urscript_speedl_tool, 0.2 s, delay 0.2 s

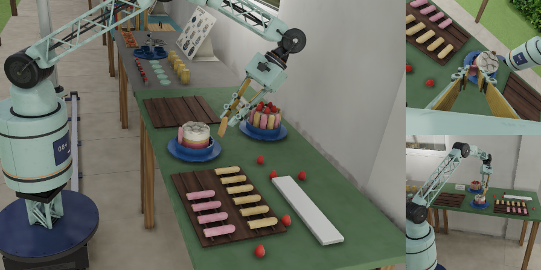R 139 600 1261, -57 79 -25, -67 -26 69, 25. Base. Camera 743, 3 47 88, 100 -7 0

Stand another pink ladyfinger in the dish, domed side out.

speedl(in_tool([-0.011, 0.048, 0.002, -0.08, 0.02, 0.58]), a=5)
rq_move(222)
set_base([0.000, 0.000, 0.00])
